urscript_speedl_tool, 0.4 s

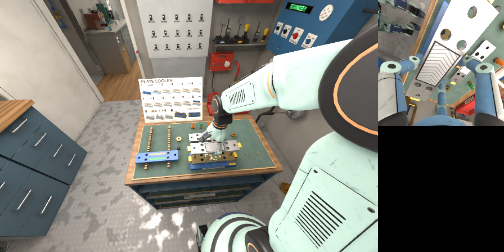R 123 524 338, 0 100 0, -9 0 100, 67, tips 0 -46 146, 32 22 147, -33 22 146. Base. Head -5 49. Camera 680, 0 75 66, 100 0 0

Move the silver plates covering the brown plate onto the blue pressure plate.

speedl(in_tool([0.158, 0.018, -0.015, 0.00, 0.00, 0.00]), a=5)
rq_move(161)
set_thumb([0.000, 0.000, 0.000])
set_index([0.000, 0.000, 0.000])
set_middle([0.000, 0.000, 0.000])
set_base([0.000, 0.000, 0.000])
set_head([0.00, 0.00])
